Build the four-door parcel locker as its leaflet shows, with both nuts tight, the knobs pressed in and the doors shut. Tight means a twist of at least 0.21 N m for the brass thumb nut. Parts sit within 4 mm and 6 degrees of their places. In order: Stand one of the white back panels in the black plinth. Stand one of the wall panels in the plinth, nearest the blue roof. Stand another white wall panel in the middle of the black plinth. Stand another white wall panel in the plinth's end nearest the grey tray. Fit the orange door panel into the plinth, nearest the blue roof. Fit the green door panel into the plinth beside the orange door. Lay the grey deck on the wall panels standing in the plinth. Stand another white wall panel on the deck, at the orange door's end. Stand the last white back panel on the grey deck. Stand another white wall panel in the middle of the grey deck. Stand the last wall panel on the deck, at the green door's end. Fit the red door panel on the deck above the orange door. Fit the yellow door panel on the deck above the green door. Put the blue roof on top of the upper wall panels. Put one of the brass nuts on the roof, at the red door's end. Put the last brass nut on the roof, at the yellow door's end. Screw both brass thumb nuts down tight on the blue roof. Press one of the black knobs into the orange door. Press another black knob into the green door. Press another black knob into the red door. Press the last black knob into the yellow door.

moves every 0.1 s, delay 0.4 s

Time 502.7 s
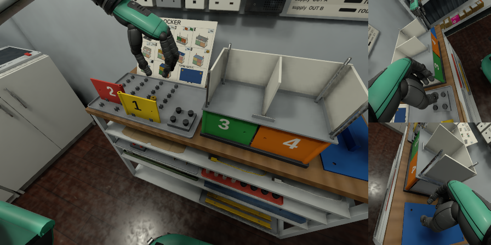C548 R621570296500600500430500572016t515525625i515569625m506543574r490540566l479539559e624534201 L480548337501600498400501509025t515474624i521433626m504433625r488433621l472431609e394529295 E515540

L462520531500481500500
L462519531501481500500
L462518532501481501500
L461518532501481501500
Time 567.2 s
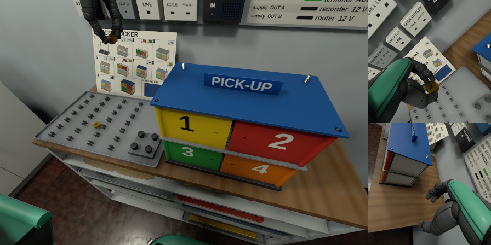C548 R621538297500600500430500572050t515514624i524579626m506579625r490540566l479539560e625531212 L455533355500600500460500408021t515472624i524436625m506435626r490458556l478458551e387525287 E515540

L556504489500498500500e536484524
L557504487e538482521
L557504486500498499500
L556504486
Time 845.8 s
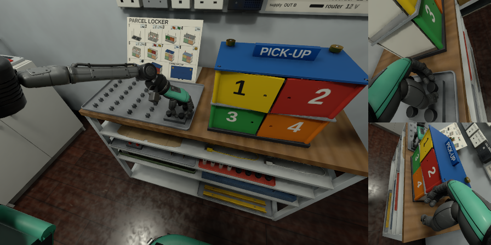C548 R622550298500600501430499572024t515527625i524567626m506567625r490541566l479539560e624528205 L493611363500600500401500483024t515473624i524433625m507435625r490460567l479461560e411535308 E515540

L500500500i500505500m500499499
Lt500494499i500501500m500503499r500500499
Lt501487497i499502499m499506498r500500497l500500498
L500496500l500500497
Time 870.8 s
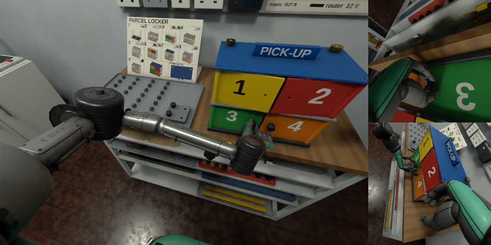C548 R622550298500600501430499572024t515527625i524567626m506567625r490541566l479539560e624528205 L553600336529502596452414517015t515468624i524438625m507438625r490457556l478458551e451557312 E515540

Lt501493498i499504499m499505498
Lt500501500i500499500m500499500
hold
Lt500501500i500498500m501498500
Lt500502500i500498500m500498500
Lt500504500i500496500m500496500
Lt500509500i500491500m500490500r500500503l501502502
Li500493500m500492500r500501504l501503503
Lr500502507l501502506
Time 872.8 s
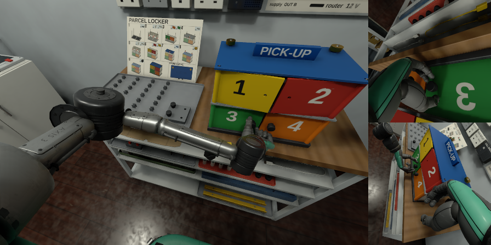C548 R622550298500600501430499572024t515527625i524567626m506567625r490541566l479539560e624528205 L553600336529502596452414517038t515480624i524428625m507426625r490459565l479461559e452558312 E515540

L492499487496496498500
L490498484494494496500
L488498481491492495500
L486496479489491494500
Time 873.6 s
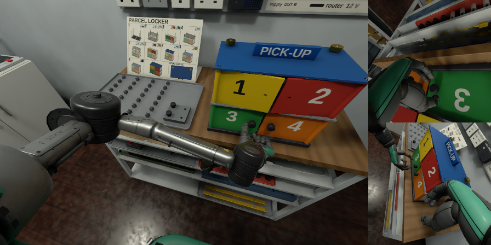C548 R622550297499600501430499572024t515527625i524567626m506567625r490541566l479539560e624528205 L548600327521511597446418521038t515480624i524428625m507426625r490460566l478461559e449560311 E515540

L467493502486488493500
L466494506486489493500
L467494508486489493500e464494495
L467494510486488493500e464492494
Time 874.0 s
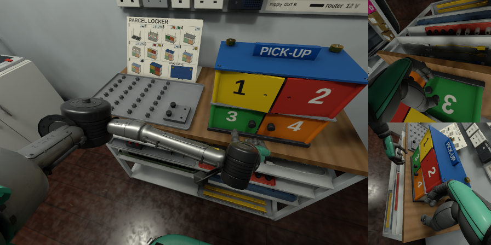C548 R622550298499600501430499572024t515527625i524567626m506567625r490541566l479539560e624528205 L538598322508529595435429527038t515480624i524428625m507426625r490460566l478461559e443563310 E515540

L467493510486488493500
L466494509486488493500
L466493510486489493500
L466493510485489493500
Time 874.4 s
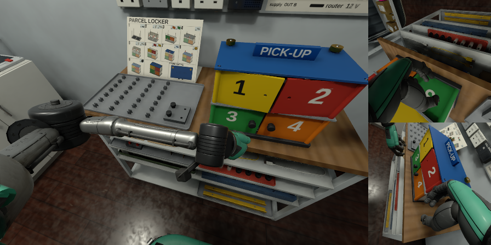C548 R622550298499600501430499572024t515527625i524567626m506567625r490541566l479539560e624528205 L524597324498547588424442529038t515480624i524428625m507426625r490460566l478461559e429562308 E515540

L467494512485489493500
L469495514486488493500
L472496517486488493500
L474497519486488493500
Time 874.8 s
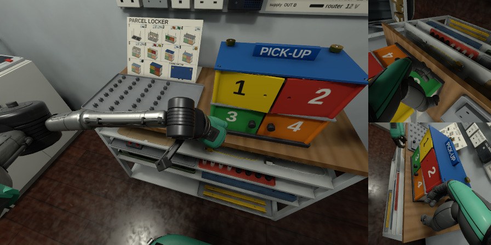C548 R622550298499600501430499572024t515527625i524567626m506567625r490541566l479539560e624528205 L510595328490565576415456527038t515480624i524428625m507426625r490460566l478461559e414559304 E515540

L476498522486489493500
L479500523486489493500
L481501526486489493500
L483501528486489493500
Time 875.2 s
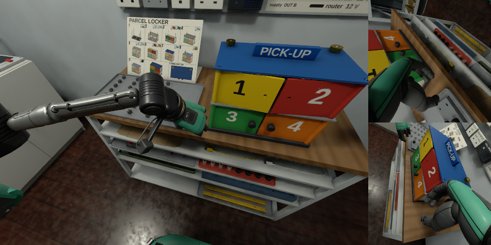C548 R622550298499600501430499572024t515527625i524567626m506567625r490541566l479539560e624528205 L498593333487580559407470520038t515480624i524428625m507426625r490460566l478461559e402555298 E515540

L484502531486489493500
L486503533486488493500
L487505534486488493500
L488506535486489493500
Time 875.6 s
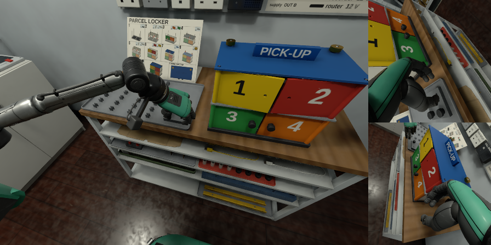C548 R622550298500600501430499572024t515527625i524567626m506567625r490541566l479539560e624528205 L489594342487591539402482510038t515480624i524428625m507426625r490460566l478461559e396552294 E515540

L489507533487490493500
L491507529488491494500e513503510
L493510522491492495500
L495514516494494497500
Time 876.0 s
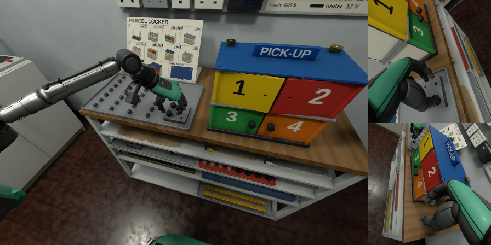C548 R622550298500600501430499572024t515527625i524567626m506567625r490541566l479539560e624528205 L484596355492598518400493496038t515480624i524428625m507426625r490460566l478461559e398553295 E515540

L497516509497497498500
L498515504
L499511500
hold
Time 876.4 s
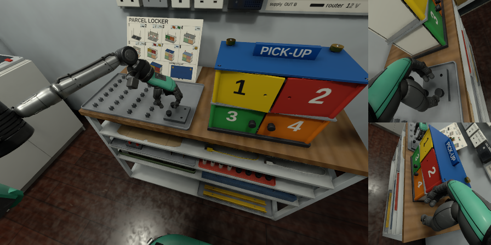C548 R622550297500600501430499572024t515527625i524567626m506567625r490541566l479539560e624528205 L480599365499600501401499485038t515480624i524428625m507426625r490460566l478461559e403554299 E515540

hold
hold
L499506500
L499511500
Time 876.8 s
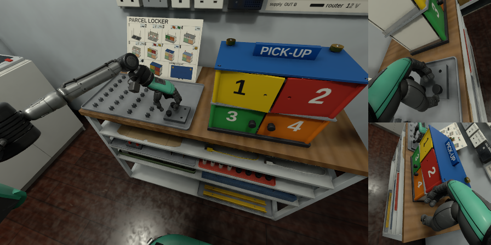C548 R622550297500600501430499572024t515527625i524567626m506567625r490541566l479539560e624528205 L480605366500600500401500483038t515480624i524428625m507426625r490460566l478461559e405557299 E515540

L499513500
L500511500
hold
L500502500
hold
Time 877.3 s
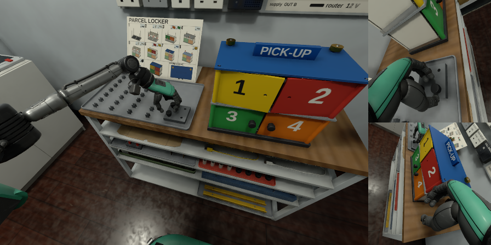C548 R622550297500600501430499572024t515527625i524567626m506567625r490541566l479539560e624528205 L480607367500600500401500483038t515480624i524428625m507426625r490460566l478461559e405558299 E515540

hold
Lt500495500i500504500m500505500
hold
Li500504500m500505500
Lt500496500i500504500m500506500
Lt500496500i500504500m500505500
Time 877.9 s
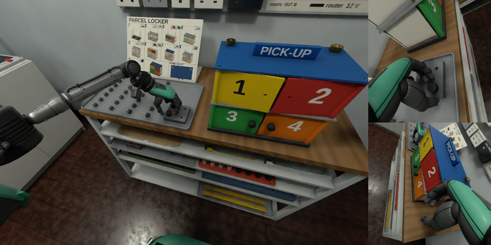C548 R622550297500600501430499572024t515527625i524567626m506567625r490541566l479539560e624528205 L480610367500600500401500483038t515480624i524428625m507426625r490460566l478461559e405559299 E515540

Li500504500m500506500
Lt500496500i500504500m500506500
Lt500496500i500504500m500506500
Lt500501500i500504500m500501499
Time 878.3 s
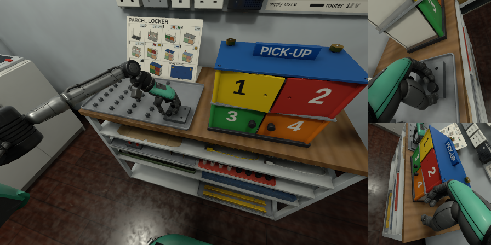C548 R622550297500600501430499572024t515527625i524567626m506567625r490541566l479539560e624528205 L480610367500600500401500483027t515475624i524432625m507433626r490460566l478461559e405559299 E515540

Li500504500
Li500505500
Lt501490498i499502499m499505499r500500499
Lt502483496i498504498m499508498r500500497l501500497
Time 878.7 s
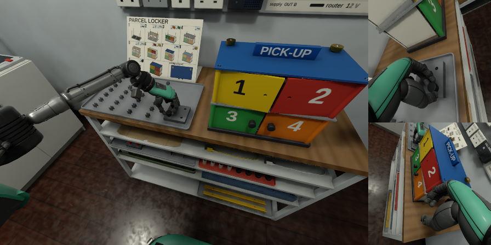C548 R622550297500600501430499572024t515527625i524567626m506567625r490541566l479539560e624528205 L480610367500600500401500483018t515471625i524437625m507439626r490460566l478461559e405559299 E515540

Lt501488498i499502499m500505499
Lt501488497i499505498m500506498r500500497
L500496500t501486496i499507498m500508497r500500497l501499497
L501490500
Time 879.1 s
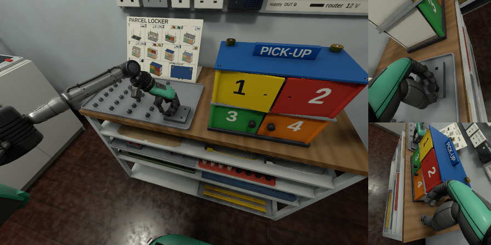C548 R622550297500600501430499572024t515527625i524567626m506567625r490541566l479539560e624528205 L480610367500600500401500483018t515473624i524440626m506439625r490460566l478461559e405559299 E515540

L501481500501501501500t501485496r500500497
L501476499504503503500r500500497l500500498
L501474495508505504500t501485495m499508496l500500498
L503476489511508505500t501484495i499507497m499509496r500499497l500500498
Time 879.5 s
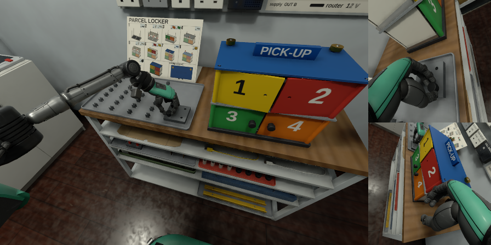C548 R622550297500600501430499572024t515527625i524567626m506567625r490541566l479539560e624528205 L480610367500600500401500483016t515470624i524439625m506440626r490460562l479461556e405559299 E515540

L507479481512510507500l500499498
L512484472513511508500t500483495i498508497m500509496e488489494
L515487466514511507500t501482494r499499499
L515489463514511507500t501481494i498509497m500510495l500499500
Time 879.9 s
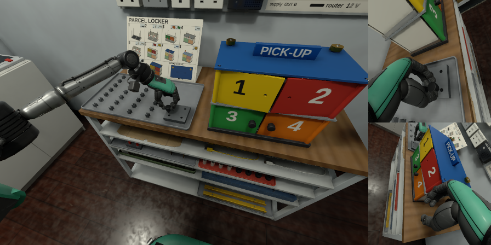C548 R622550297500600501430499572024t515527625i524567626m506567625r490541566l479539560e624528205 L480601366497600505401498487015t515470624i524439625m506440626r490460559l479460553e404556299 E515540

L515490463513511507500r499499499
L515491465513511507500r500498499
L516490467514511507500
L518489469514511508500
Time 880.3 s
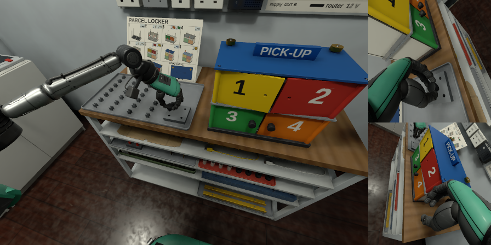C548 R622550298499600501430499572024t515527625i524567626m506567625r490541566l479539560e624528205 L484594357490596525401489500015t515470624i523439625m506440625r490459557l479459551e399552297 E515540

L521489472514511508500
L523489474514510507500
L524490477513511507500
L526491480513511507500
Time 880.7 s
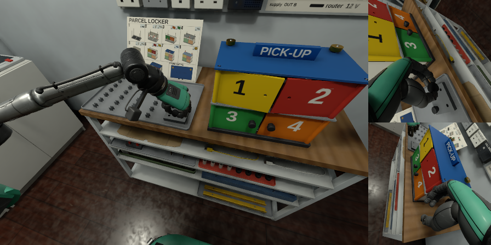C548 R622550298500600501430499572024t515527625i524567626m506567625r490541566l479539560e624528205 L490590343486588546403478512015t515470624i523439625m506440625r490457556l478458551e397550295 E515540

L528492482514511508500e529501519
L530492484514511508500
L532491486514511507500t500481493
L533491489514511507500
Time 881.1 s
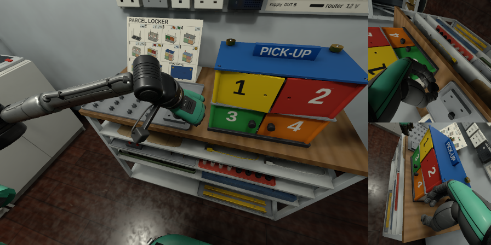C548 R622550298500600501430499572024t515527625i524567626m506567625r490541566l479539560e624528205 L499585333486575564409465521015t515470624i523440625m506440625r490457556l478458551e403551300 E515540

L534491489514511507500
L534493489514511507500
L534493489514511507500
L534493490515511507500
